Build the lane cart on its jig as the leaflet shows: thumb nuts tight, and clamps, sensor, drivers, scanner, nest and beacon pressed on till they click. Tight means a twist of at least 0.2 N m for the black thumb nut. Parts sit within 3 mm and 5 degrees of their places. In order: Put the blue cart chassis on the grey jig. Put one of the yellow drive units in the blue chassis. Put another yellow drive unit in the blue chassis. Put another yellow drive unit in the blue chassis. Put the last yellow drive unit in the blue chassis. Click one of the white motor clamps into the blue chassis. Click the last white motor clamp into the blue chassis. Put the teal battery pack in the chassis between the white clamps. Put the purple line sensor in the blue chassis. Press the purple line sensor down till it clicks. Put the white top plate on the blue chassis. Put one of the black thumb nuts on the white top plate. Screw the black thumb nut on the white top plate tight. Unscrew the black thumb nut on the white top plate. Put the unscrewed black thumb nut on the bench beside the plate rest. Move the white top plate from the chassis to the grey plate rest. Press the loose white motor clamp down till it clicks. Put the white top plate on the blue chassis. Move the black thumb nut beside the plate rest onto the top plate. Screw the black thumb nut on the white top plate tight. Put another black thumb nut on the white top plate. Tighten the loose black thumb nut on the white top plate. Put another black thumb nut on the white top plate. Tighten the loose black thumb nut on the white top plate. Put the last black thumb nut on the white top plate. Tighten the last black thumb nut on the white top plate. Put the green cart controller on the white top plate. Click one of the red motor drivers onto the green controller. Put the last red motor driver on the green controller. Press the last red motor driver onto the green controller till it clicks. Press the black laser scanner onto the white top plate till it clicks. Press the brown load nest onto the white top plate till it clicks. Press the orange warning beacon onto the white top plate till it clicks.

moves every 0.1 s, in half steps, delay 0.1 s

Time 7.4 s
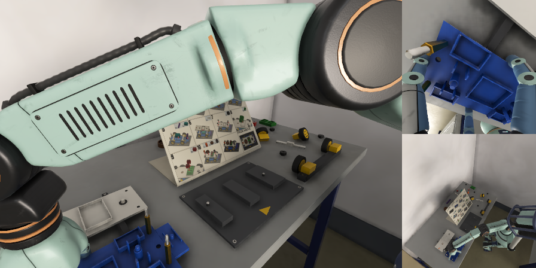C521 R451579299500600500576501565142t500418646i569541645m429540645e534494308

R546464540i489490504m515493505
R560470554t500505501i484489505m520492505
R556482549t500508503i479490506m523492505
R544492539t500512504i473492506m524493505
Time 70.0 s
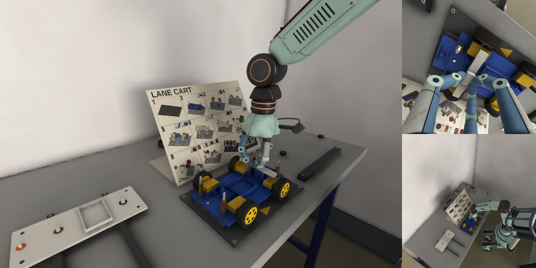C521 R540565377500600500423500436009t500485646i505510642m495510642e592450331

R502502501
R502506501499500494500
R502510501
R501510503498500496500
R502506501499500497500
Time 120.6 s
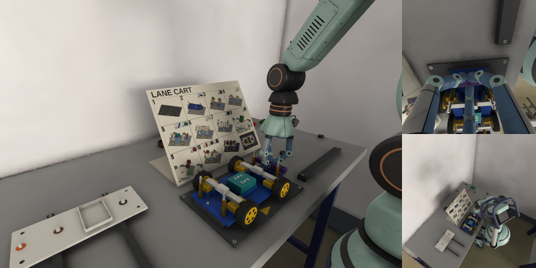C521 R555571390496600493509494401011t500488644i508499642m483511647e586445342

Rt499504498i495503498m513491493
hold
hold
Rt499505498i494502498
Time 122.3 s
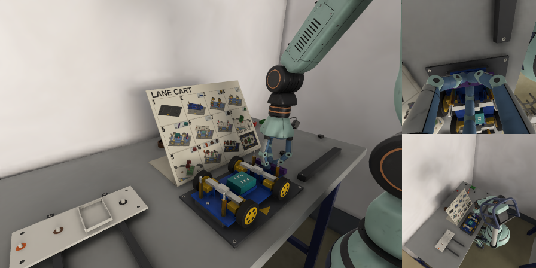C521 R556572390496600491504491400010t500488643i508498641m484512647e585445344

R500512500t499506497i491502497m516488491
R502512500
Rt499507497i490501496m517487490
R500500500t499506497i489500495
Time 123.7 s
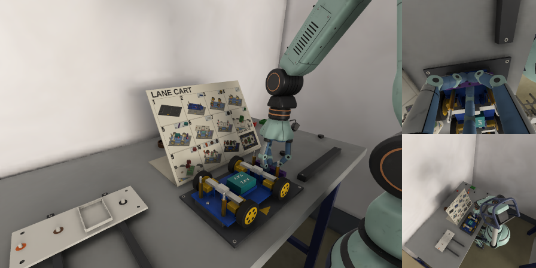C521 R556574390496600491504491400013t500488643i509499641m482513647e584445346

Rt500490502i509509503m496500499
Rt500492503i508509504m499499500
Ri506507503
R500494500m501499500
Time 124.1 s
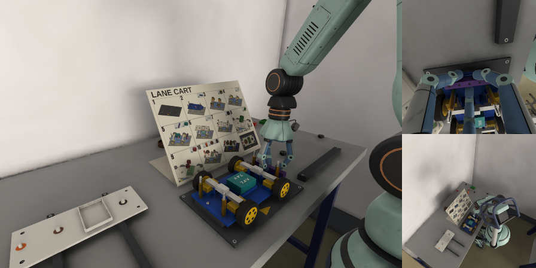C521 R556574390496600491504491400028t500478646i517508644m479513647e584446346

R498480498502500498500i503504502
R497478495507500495500m500499500
R494486491514500493500t500499500i501501501
R492494490513500495500
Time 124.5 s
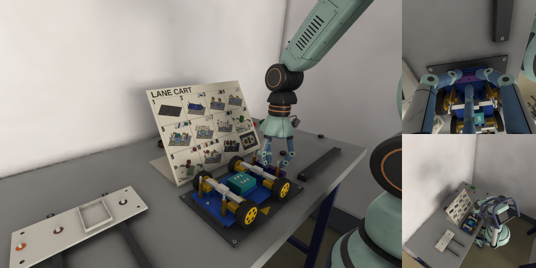C521 R555571389498600495504495400031t500477647i520512646m479512647e586445342

hold
hold
R500502502500500500500
hold
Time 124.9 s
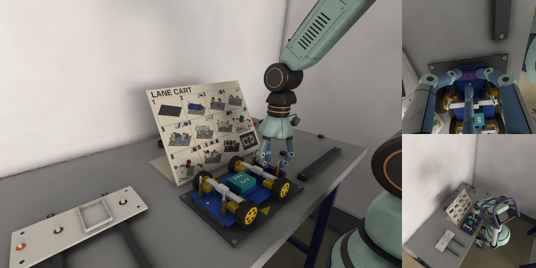C521 R554570388500600500504500400032t500476647i521512647m479512647e588444340

R500500500
Rt500505500i495497500m504498500
hold
Rt500505500i495497500m504497500
Rt500505500i495497500m504497500
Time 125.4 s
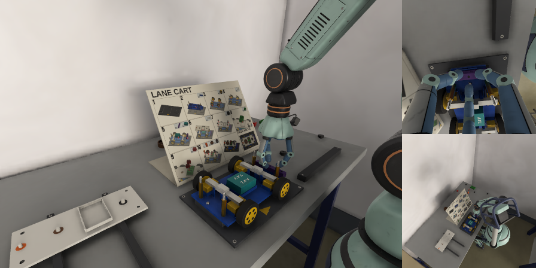C521 R554570388500600500504500400026t500479647i518510647m481511647e588444340

Rt500505500i495497500m504497500
Rt500505500i495497500m505498500
Rt500505500i495497499m505498500
Rt500505500i495497499m505498500
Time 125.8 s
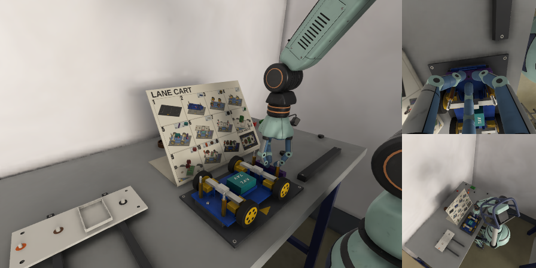C521 R554570388500600500504500400012t500486647i512507647m487508647e588444340

Rt500505500i495497500m505497500
Rt500505500i496498500m505497500
Rt500505500i496498500m505497500
Rt500505500i496498500m505497500
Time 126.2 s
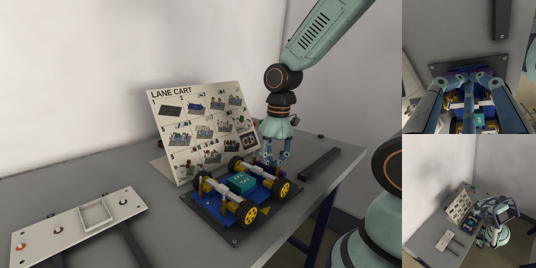C521 R554570388500600500504500400002t500491647i507504647m492505647e588444340

R500502500t500504498i494496497m506496497
R500506500t500505497i492495496m507496496
R500512500t500505497
R500516500t500506498
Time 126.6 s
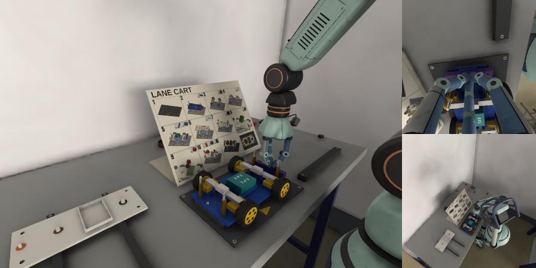C521 R554570388500600500504500400000t500493647i506504648m493504648e588444340

R500520500
R500522500t500518489i478487484m522487484
R500528500t500530478i465479466m535479466
R500500500t500536470i459476452m541476453
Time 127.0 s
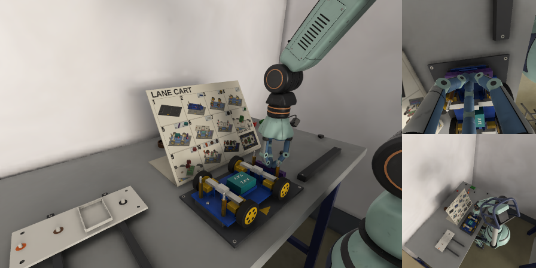C521 R554571388500600500504500400000t500494647i505504647m494503647e588444341

Ri460476454m540477455
Rt500534472i460476454
hold
hold
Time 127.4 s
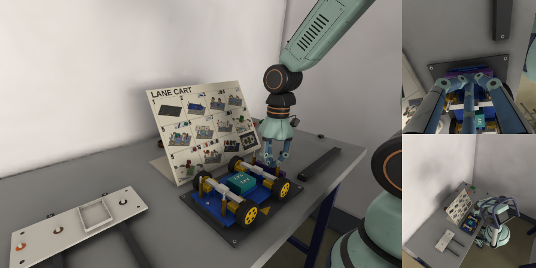C521 R554571388500600500504500400000t500495646i505503646m495503646e588444341

hold
R500492500t500532474i462478458m538478459
R500484500t500526479i467481467m533481468
R500482500t500521485i473484476m527485477
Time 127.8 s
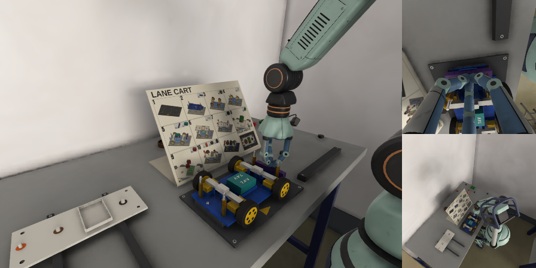C521 R554570388500600500504500400000t500495646i505504646m495503646e588444340

R500486500t500514490i480489484m520489485
Rt500508495i487493492m512494492
R500498500t500502498i496498497m503498497
Rt500501499i497499498m503499498
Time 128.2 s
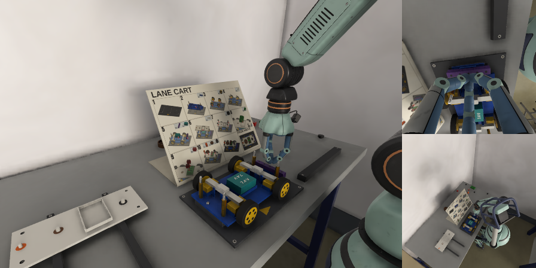C521 R554567388500600500504500400000t500493646i506504647m494504646e590444338

Rm503499498
hold
Rt500496499i502501499m498501499
R500498500t500485501i512507501m488507501
Rt500479500i519511501m482511501
hold
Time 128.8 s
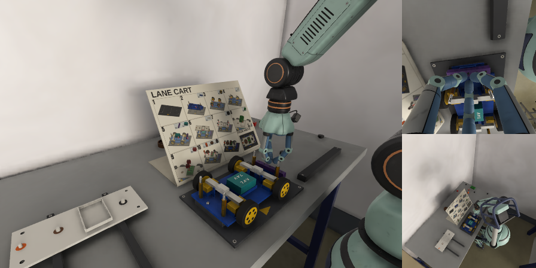C521 R554567388500600500504500400014t500483646i512508647m487507646e590444338

Ri510506500
Rt500498500m497502499
Ri501500500m499500500
Ri499499500m500499500
Rt500501500
Rm501499500
R500496500
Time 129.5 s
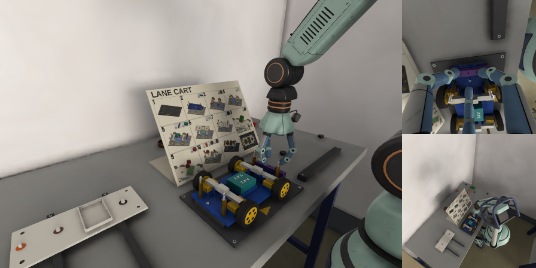C521 R554567388500600500504500400040t500472646i524514647m475514647e590444338

R500492500t500501501
R500482500m501500500
R500470502
R500466500
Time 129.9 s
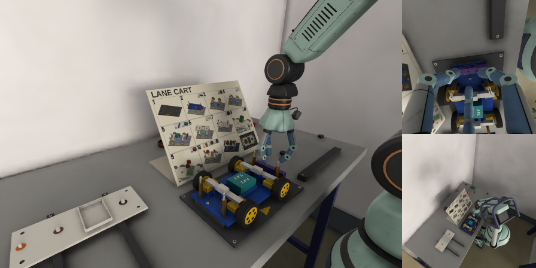C521 R554563389500600500504500400039t500473647i524514647m476514647e592444335

R500468500
R500480500
hold
R500500500
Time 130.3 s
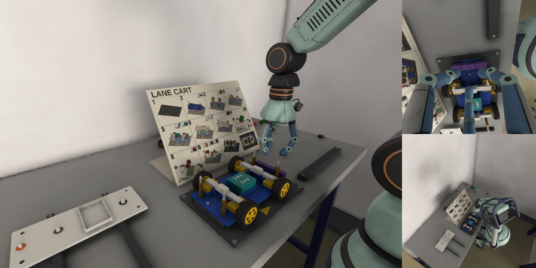C521 R554559388500600500504500400039t500473647i524514647m477514647e594443332

hold
R498496500500502500500t500495500i504502500m495502500
R495478497500518500500t500483500i514508500m485508500
R485460493500536498500t500472500i524514500m476514500
R458462483500558498500t500465499i531518499m469518499
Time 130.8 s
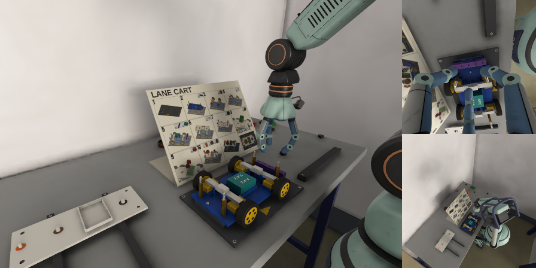C521 R553555388500600500494500400058t500462647i532518647m468518647e595443331

R430478472502576500500t500463499i534519499m467519499
R408494463502586500500t500467495i534519493m466520493
R395504454502594500500t500466487i534519485m466520485
R391510453500596500500t500473484i525514485m475515485
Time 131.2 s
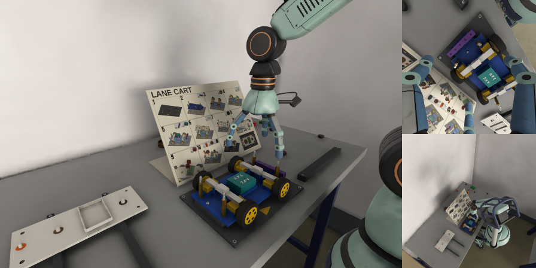C521 R537551381502600501440502420142t500417645i573542645m428542644e596443335

R389512453502596502500t500482487i515509489
R385512452502598502500t500491493
R390512451502596502500t500498498
R391512453502594502500t500500499m499500499
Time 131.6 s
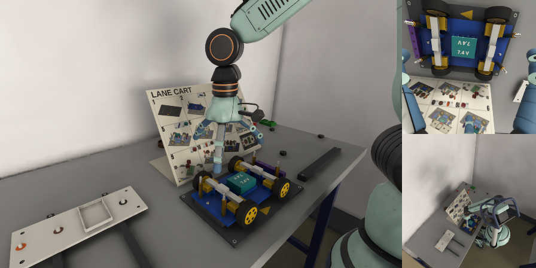C521 R513553371503600502402504481142t500393630i592553632m408553632e583445345

R389512453503596505500
R387512453503598505500
R389512453503596505500
R389512453504596503500
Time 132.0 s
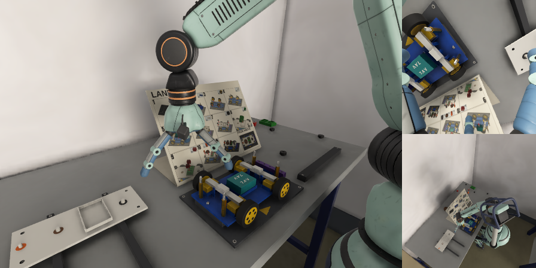C521 R489555361504600503415502552142t500394629i592553631m408553631e565451348

R389512453504596503500
R387512453505598505500
R389512453505596505500
R389512453505596505500
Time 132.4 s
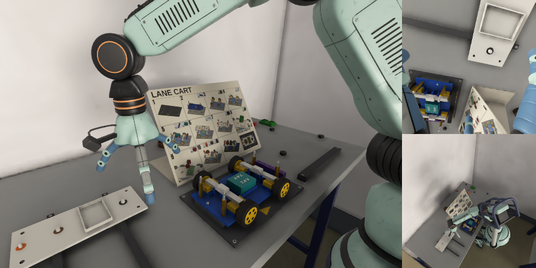C521 R465557350505600504471498596142t500394629i592553631m408553631e545461346

R387514453505598505500
R387514453505598505500
R393512456505592505500
R409514463505578505500
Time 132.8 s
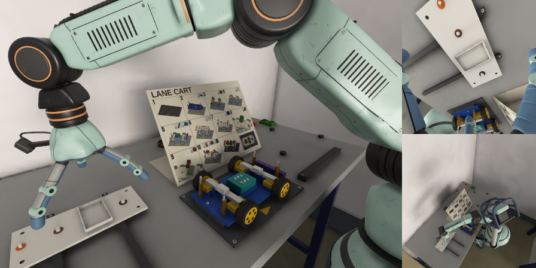C521 R441559340506600504542494591142t500394629i592553631m408553631e525478340

R430518472504564503500
R460518484504542503500
R481518494502524502500
R494510499500510502500
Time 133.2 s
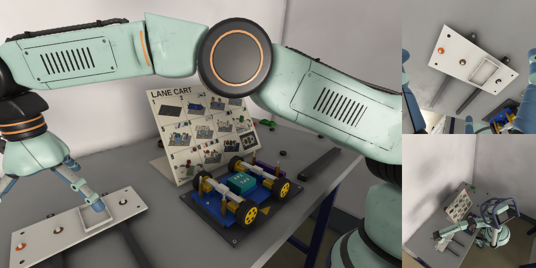C521 R429562334506600505575493566142t500394629i592553631m408553631e512497334

R498504502
hold
hold
hold
R500526502
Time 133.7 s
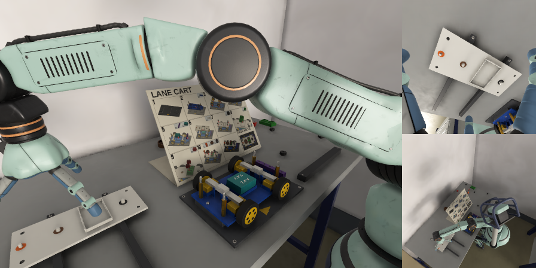C521 R428563334505600504577493564142t500394629i592553631m408553631e512499334

R499554504500498500500
R499566504
R501564504
R502544502
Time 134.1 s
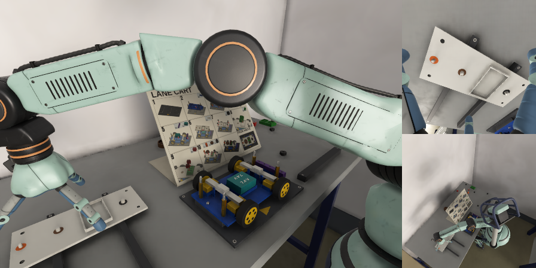C521 R428574335506600504576493564142t500394629i592553631m408553631e511501335

R502528500
R500514500
hold
hold
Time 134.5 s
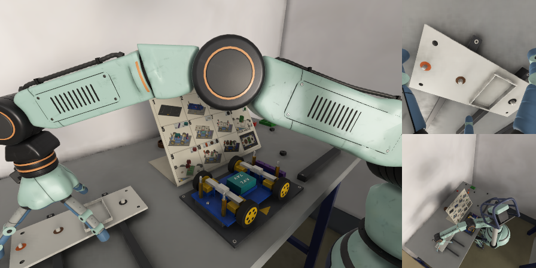C521 R428580335505600504576493564142t500394629i592553631m408553631e510502335

hold
Rt500504506i490494509m511493510
Rt500509509i480488514m519489514
Ri480488513m521488513
Rt500505504i485492508
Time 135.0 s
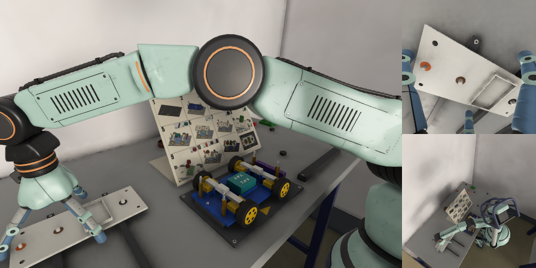C521 R428580335505600504576493564142t500399636i580546641m420546641e510502335

Ri489494503m511494503
Rt500502501i492495502m509495502
Rt500502501i492496501m509495501
Ri492495501m509495501
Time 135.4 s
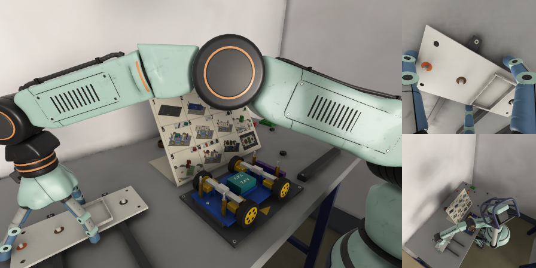C521 R428580335505600504576493564142t500402638i566538647m435538646e510502335

Ri492496500m509495501
Ri493496500m510495500
Ri492496499m511495500
Ri490496500m512495500
Ri486496500m515494500
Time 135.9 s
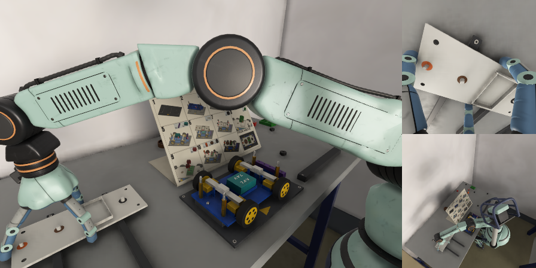C521 R428580335505600504576493564142t500402638i562534646m440534646e510502335

Ri481496501m517494501
Ri477496501m519494501
hold
hold
R506474501
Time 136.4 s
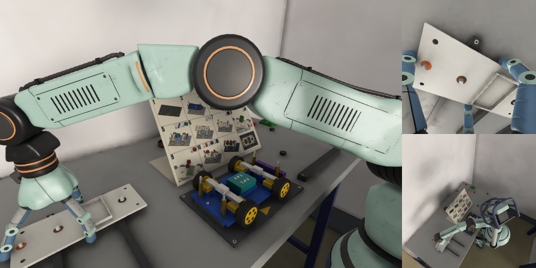C521 R428580335505600504576493564140t500401637i560533645m441532645e510502335

R513446507
R539424518
R567416530
R592424541
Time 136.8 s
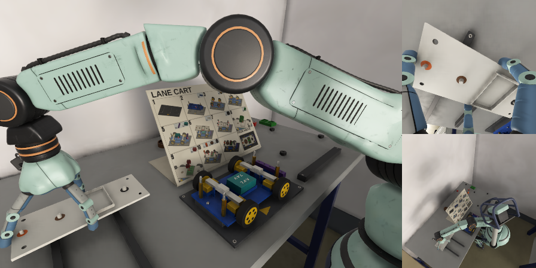C521 R432571337505600504576493564140t500401637i560533645m440532645e515493337

R609438549
R619448559
R631452567
R636458576
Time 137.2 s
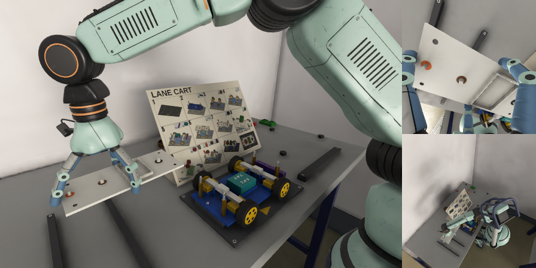C521 R458555349504600504576494564140t500401637i560533645m440532645e541464345

R634464582
R631474588
R628480591
R628486595
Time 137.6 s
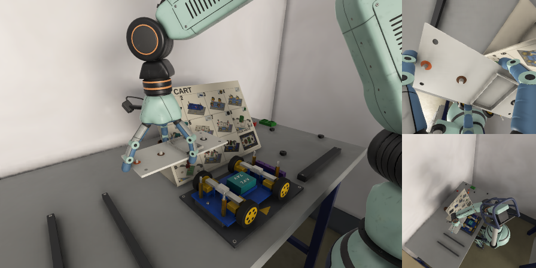C521 R483549365504600504576494564140t500401637i560533645m440532645e559453349

R625492599
R623498600
R620498602
R620498602
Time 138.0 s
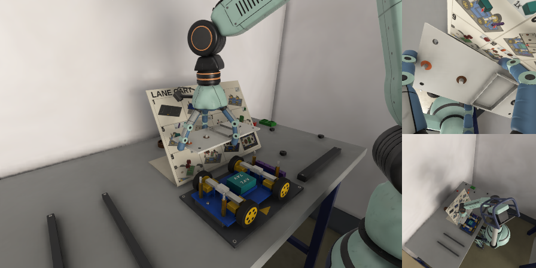C521 R510548386504600504576495564140t500401637i560533645m440532645e577447348

R622500602
R620500602
R624498605
R624498605
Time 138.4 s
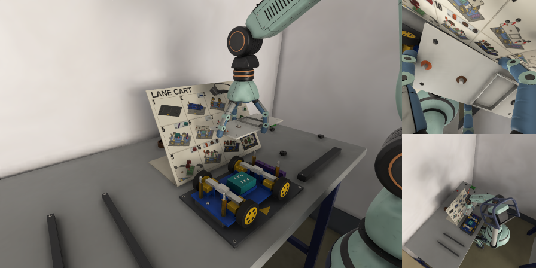C521 R536548407504600503576495564140t500401637i560533645m440532645e583446346

R621498600
R619500596
R610500583
R574500546
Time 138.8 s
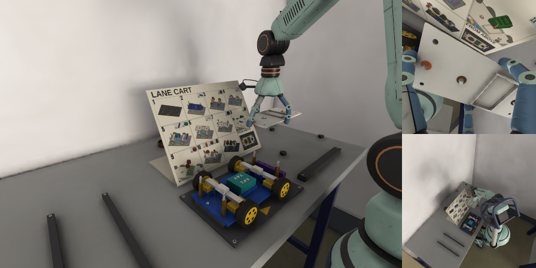C521 R563547429504600503576495564140t500401637i560533645m440532645e583447352

R536500503
R491500453
R452500415
R424500391
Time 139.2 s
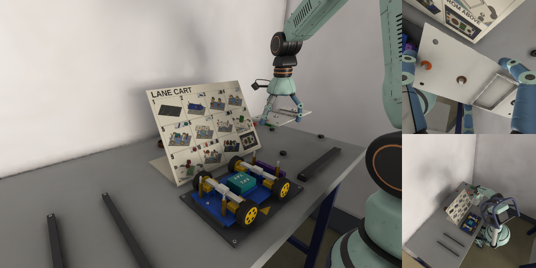C521 R571548430505600504576494564140t500401637i559533645m440532645e584447351

R410500378
R405500373500502500500
R407502373
R405502373
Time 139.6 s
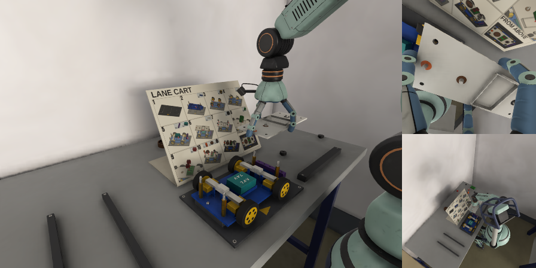C521 R553548405506600506576492564140t500401637i559533645m440532645e590444337

R403502372
R405504375
R412508380
R430520404
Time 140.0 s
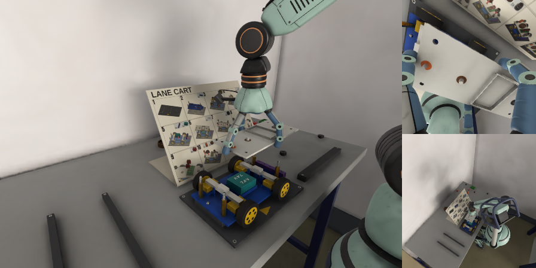C521 R533549377506600506577491564140t500401637i559533645m440532645e595444338

R450534433
R472542466
R488542487
R496530497
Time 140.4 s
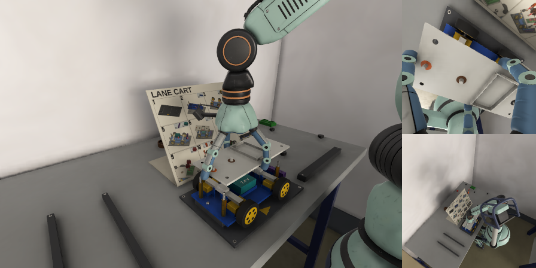C521 R522556362506600506577492564140t500401637i559533645m440532645e588445343

R500514500
R500506500
hold
hold
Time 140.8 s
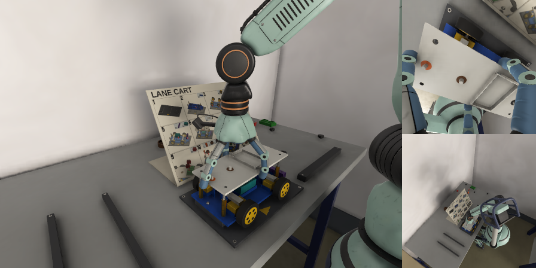C521 R521560361506600505577493564140t500401637i559533645m440532645e585445344

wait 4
R500500500
R500506500498500502500
R500508498497500504500
R500506498
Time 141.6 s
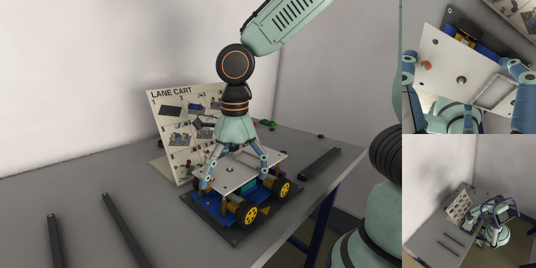C521 R521561361505600504577494564140t500401637i559533645m440532645e585445344

R500502500
R500506500
R500510500
R500510500498500500500
